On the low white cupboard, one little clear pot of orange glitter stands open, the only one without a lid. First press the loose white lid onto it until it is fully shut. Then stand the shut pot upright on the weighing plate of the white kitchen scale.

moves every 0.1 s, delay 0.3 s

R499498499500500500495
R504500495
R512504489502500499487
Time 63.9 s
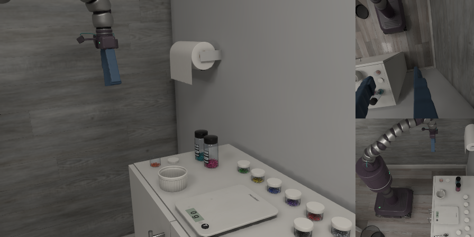C516 R428557572499600500459500591116e395461527

R522509481503501498500
R528513474503501498490
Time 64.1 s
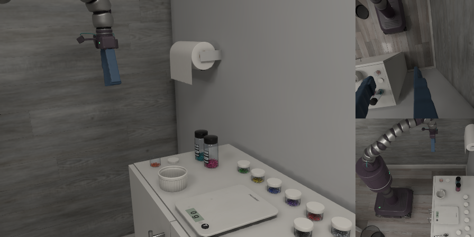C516 R428557573499600500459500591112e395461527

R533515471503501498500
R535516469503502497490
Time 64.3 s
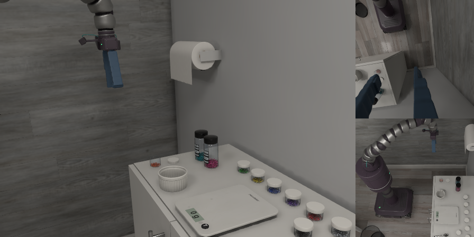C516 R432559570500600502459499591102e396461526

R536517468503502497500
R536516468504501497489
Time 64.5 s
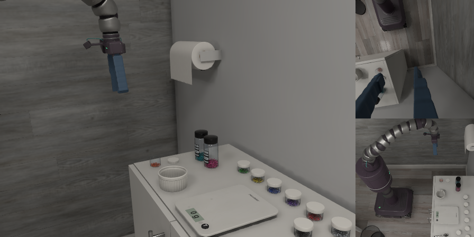C516 R441563563501600504460497592093e402462520

R537517468504501496500
R536518468503502496490
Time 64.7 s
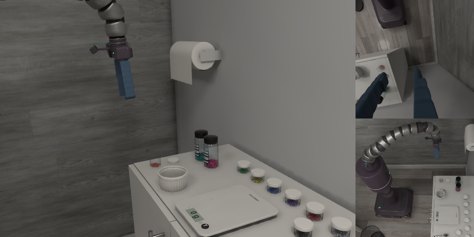C516 R447566558502600506461495592083e404462518

R534520470503502497500
R535521471504501496490
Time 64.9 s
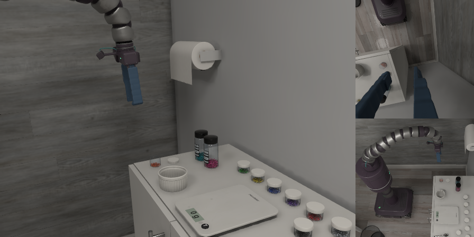C516 R455570552503600509461493592073e409464513

R534524471504501496500
R532526471503502497500
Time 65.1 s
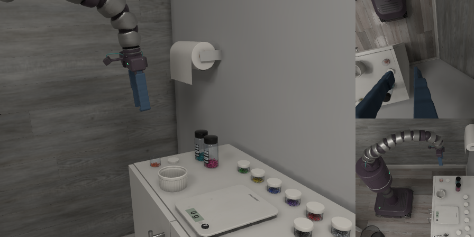C516 R465576545506599512463491592064e417469506

R531526474503502497500
R528528475503501497500
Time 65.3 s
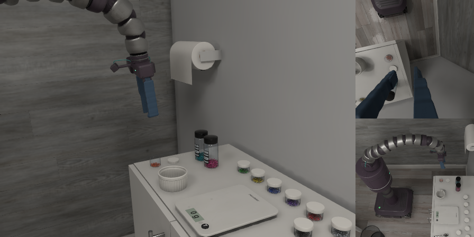C516 R473581538507599515463489592054e423473500

R522527480
R518523484501501497503
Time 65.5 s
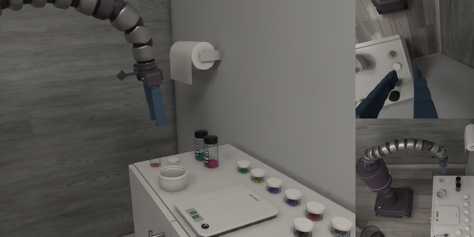C516 R478586534508598516464488592054e426476498

R512519488500501498500
R507514492500500499496
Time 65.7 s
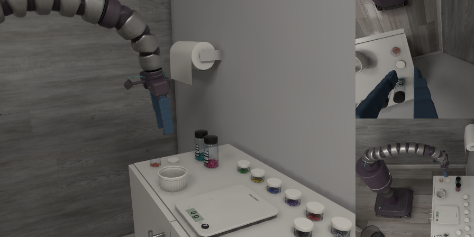C516 R484592529509598518464486592054e431482493

R504507495500500499500
hold
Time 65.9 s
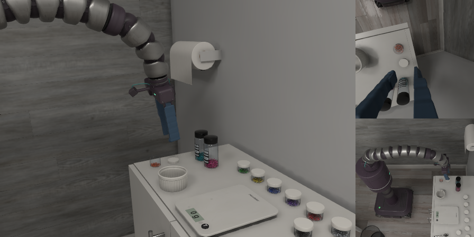C516 R488597527510598518464486592057e434488490

hold
hold
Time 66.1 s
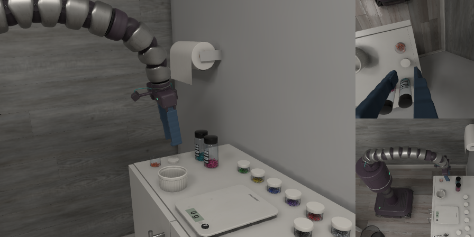C516 R490600525510598518464486592053e436492489

hold
hold
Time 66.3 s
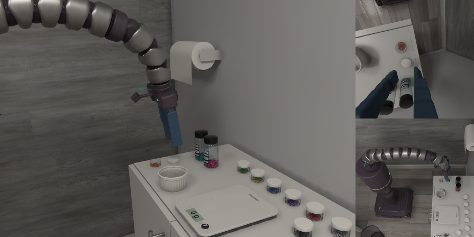C516 R490600525511598518464487592053e436492489

hold
R499497500
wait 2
R499498500
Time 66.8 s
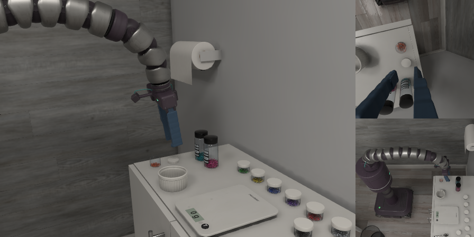C516 R490600525511598518464487592053e435492489

hold
hold
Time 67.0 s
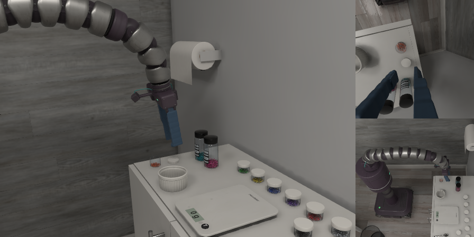C516 R490600525511598518464487592053e435491489

R499506500
R499518500
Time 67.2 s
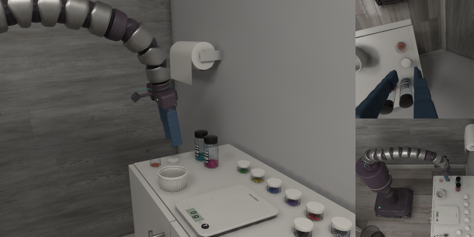C516 R490600525511598518464487592053e435491489

R499527500
R500528500
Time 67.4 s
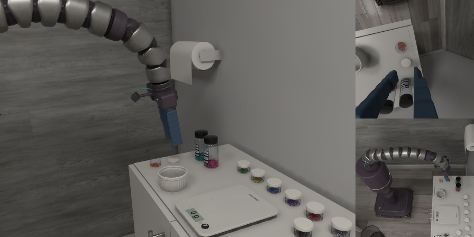C516 R490600525511598518464487592053e436492489

R500524501
R499521500
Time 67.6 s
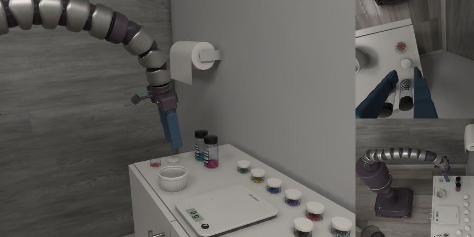C516 R490604525510598518464487592053e436494489

R499516499
R499510499
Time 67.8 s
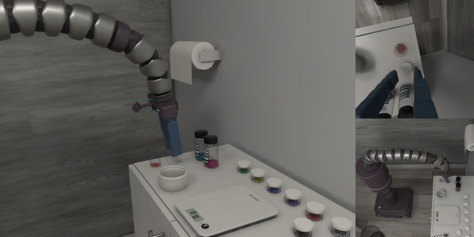C516 R490611525510598518464487592053e437500489

R499504499
hold
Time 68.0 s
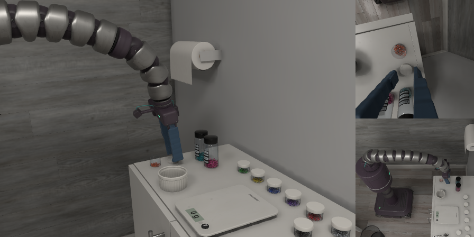C516 R490616525510598518464487592053e438504489

hold
R498502500
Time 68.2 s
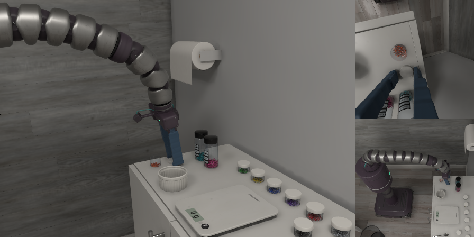C516 R490618525511598518464487593052e438507489

hold
R498503501501500500484
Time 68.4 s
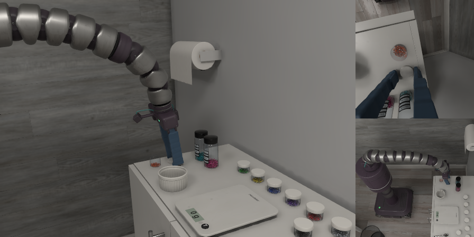C516 R490618525511598517464488593052e438507489

hold
R498502502
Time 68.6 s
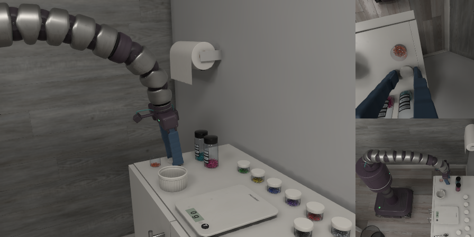C516 R490618525511598517464488593052e437507490

hold
R498499503
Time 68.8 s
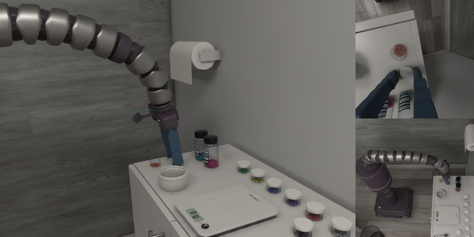C516 R490618524512598516465489593047e437507490

R498490502502501500492
R498478500502504500500
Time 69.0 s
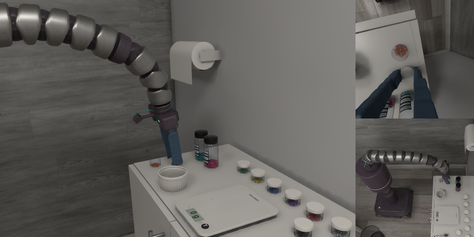C516 R490619524511598517465488593043e437507490

R497468496500509501500
R494469494499513501500
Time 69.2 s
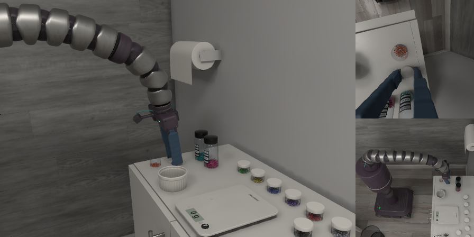C516 R490618525511598517465488593042e437505490

R490476490499513501500
R487485488499510501500
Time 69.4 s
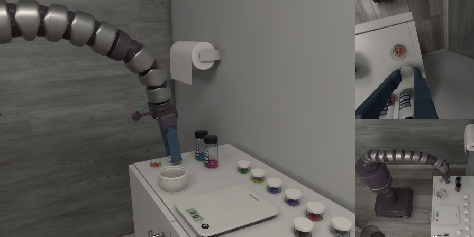C516 R490615525513597519467486593042e437502489

R489492488499506501500
R491497491499503501500
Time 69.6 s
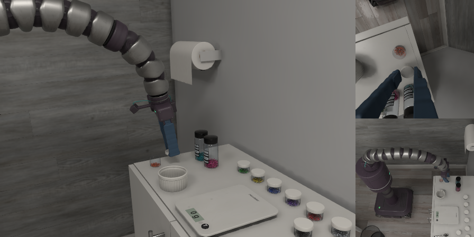C516 R489608523514597517476486596042e435495490

R494499495
hold
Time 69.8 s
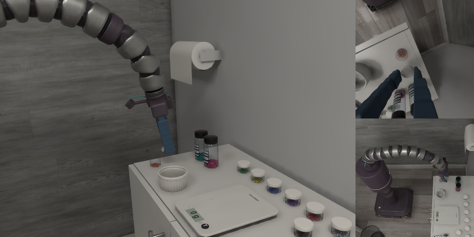C516 R487605520516597516484486598042e432489489

hold
hold
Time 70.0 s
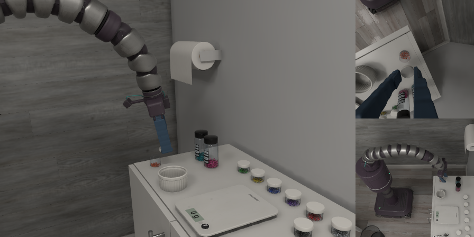C516 R485605518515598515487487598042e432488489

hold
hold
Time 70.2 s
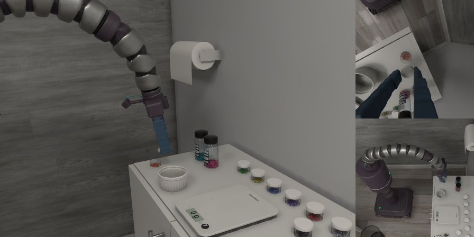C516 R484605518515598515487487598042e432488489

hold
R496499501497500500500
R493501501494500500500
R490502502491500499500
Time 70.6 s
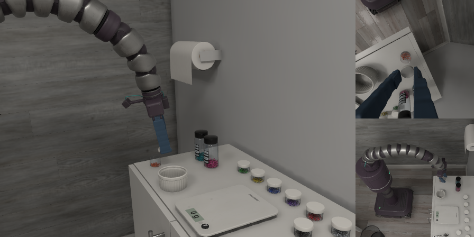C516 R484605518515598515487487598042e432488489

R488503502489500499500
R488503501489500499500
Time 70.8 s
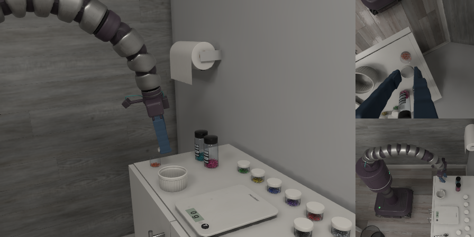C516 R483605518515598512487490599042e430488492

R489503501490500499500
R490504499491500500500
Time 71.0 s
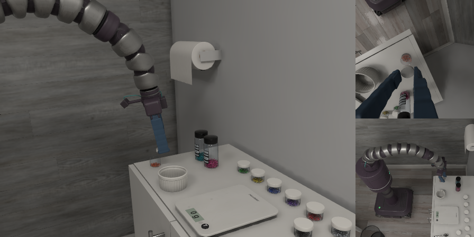C516 R482606518515599507487495599042e429488494

R491504500492500500500
R494505500495500499500
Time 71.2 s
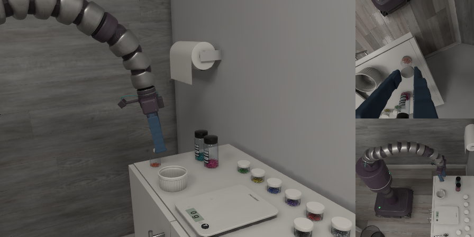C516 R480607519517599499487503599042e427489499

R496506500
R497506500
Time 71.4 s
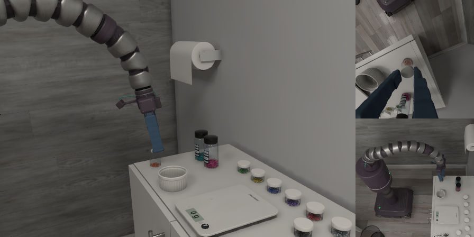C516 R477607519517598492487510599042e425490503

R499504500500500500500
R500502498
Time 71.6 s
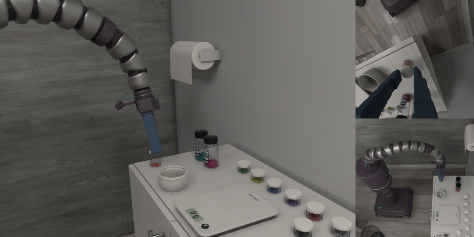C516 R476609519518598488487514598042e424492505

R500500497
R500498496
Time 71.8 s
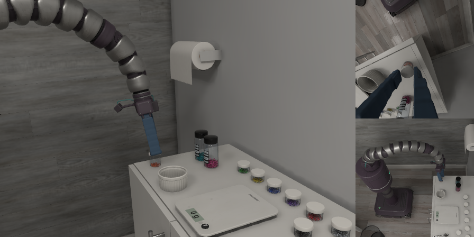C516 R476611519518598488487515598042e424494506

R500498495
R500498495
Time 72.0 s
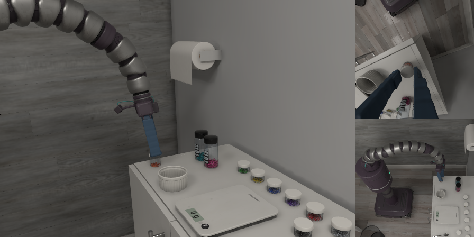C516 R476612519518598488487515598042e424495506

R499498495501501500500
R499499495503500500500
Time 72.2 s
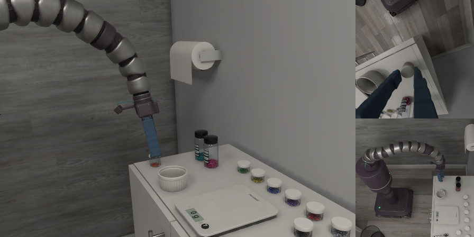C516 R476612518518598488487515598042e424494505

R499499495505500501500
R499499495506500501500
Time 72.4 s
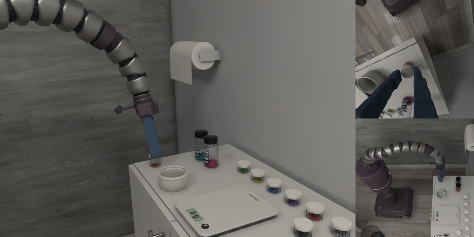C516 R476612517518598488487515598042e424494505

R500498496506500501500
R500497497505500500500
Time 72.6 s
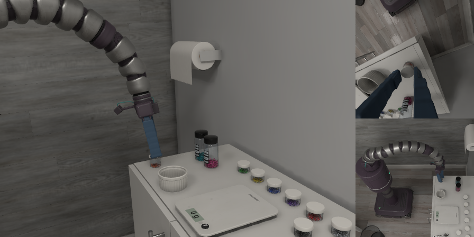C516 R476612516518598490487513598042e425493503

R499498497503500500500
hold
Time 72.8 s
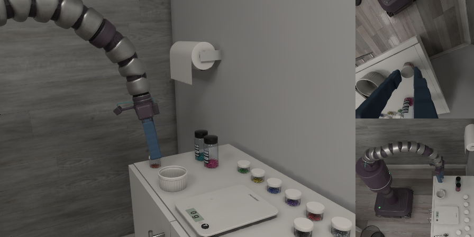C516 R476612515517598495487507599042e426491499

R500498499501500500500
hold
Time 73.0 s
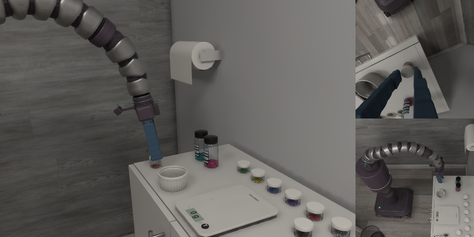C516 R477612515517599498487504599042e426491498

hold
hold
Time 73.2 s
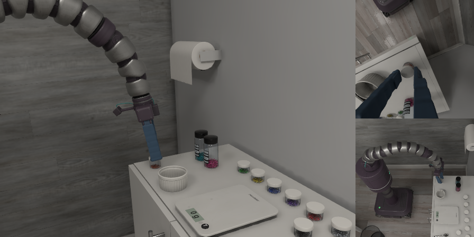C516 R476612514517599499487503599042e426490497

hold
R499498499500500500514
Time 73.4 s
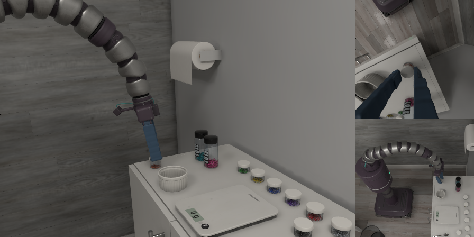C516 R476612514516599500487502599042e427490497

R499498499500500500511
hold
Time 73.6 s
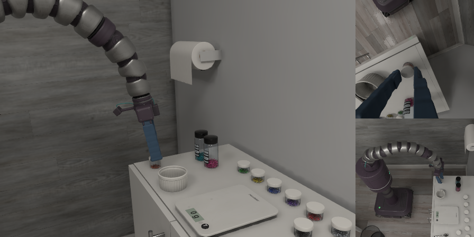C516 R476612514516599500487502599042e426490497

R500498500
hold
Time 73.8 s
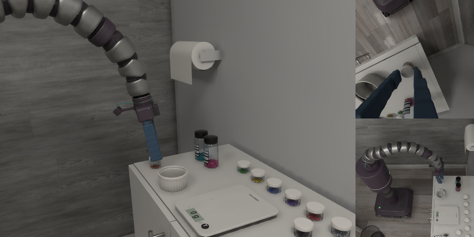C516 R476612514516599500487502599048e427490497

hold
hold
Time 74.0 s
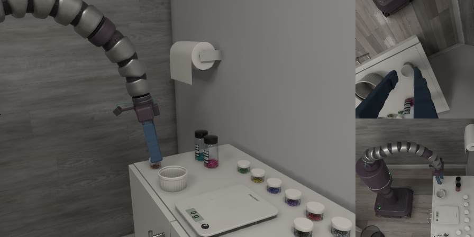C516 R476612514516599500487502599053e427490497

R499492501500501503500
R498486501501501506500
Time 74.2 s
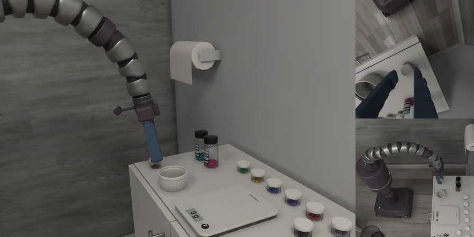C516 R476612514516599500487502599053e427490497

R497487494501501508500
R498492485501501508500
R498497481500501508500
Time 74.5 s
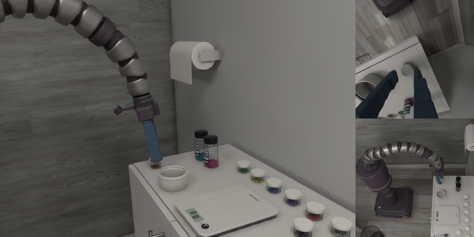C516 R476610514514599500488502599053e428489496

R497502481500501507500
R497506489500500504500
